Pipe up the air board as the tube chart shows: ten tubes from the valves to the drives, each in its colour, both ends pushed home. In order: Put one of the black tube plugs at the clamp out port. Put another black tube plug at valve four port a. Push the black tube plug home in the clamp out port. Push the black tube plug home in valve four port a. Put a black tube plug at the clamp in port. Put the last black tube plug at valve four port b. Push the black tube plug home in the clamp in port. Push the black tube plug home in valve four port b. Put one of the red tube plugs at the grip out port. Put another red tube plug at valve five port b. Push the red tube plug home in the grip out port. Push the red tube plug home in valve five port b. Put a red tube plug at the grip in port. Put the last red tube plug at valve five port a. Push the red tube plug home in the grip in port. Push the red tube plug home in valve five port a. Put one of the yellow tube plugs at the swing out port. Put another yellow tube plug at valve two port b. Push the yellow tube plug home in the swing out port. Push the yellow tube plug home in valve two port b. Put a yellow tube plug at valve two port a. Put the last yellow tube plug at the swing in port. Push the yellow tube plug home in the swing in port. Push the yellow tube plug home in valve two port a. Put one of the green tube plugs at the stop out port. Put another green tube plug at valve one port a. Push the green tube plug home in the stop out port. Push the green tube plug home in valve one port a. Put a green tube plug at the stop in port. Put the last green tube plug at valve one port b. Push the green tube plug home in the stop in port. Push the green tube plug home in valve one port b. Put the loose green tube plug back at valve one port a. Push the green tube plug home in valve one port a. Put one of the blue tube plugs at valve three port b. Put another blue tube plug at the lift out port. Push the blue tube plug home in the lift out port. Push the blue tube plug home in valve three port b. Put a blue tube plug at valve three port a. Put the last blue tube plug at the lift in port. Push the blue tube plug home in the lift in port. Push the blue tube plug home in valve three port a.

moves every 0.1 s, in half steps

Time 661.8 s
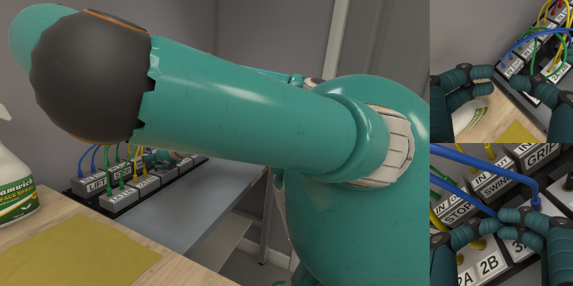C518 R452581439440557556579532552000t500490629i512504630m488502630e502507466 L419526392465570562594526522017t500518630i512483631m488484631e482499297

R502536506
hold
R502536504
hold
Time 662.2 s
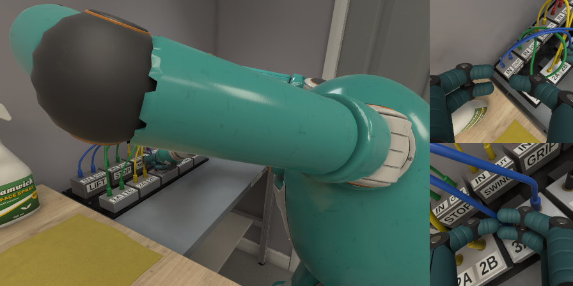C518 R452581439440557556579532552000t500489629i512504630m488502630e502507466 L419526392465570562594526522017t500518630i512483631m488484631e482499297

hold
R500526504
R500518502t500506499
R500510502t500503499i500500499m500503500
R500502500t500501500i500504500m500506501
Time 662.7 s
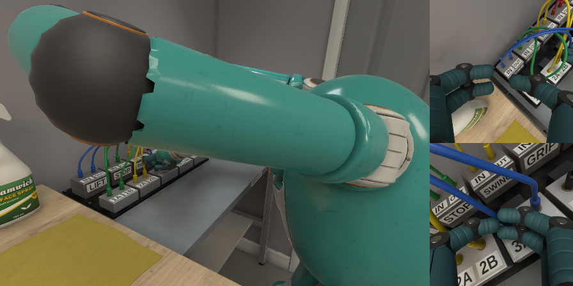C518 R452581439441558556580531552000t500490629i512504630m488502630e502507466 L418526392466570562594526522017t500518630i512483631m488484631e482499297

R498502500t500492500i500513500m500515501
R498502500t500490501i500514501m500514501
Rt500489501i500513501m500512501
Rt500492501m500508501
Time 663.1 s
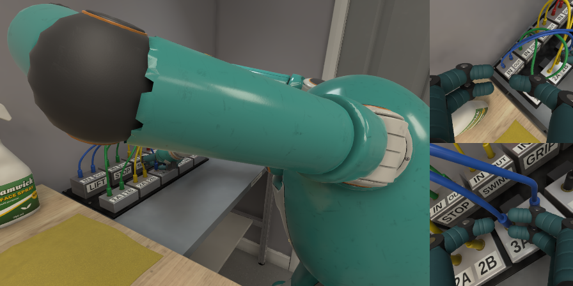C518 R452581439442559556580530552017t500482629i512517630m488516631e502507466 L418526393465570562594526522017t500518630i512483631m488484631e482499297

Ri500502500m500502500
Rt500496501i500499500
Ri500498500
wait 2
Rt500501499m500499499
Rt500507497i500496498m500495498
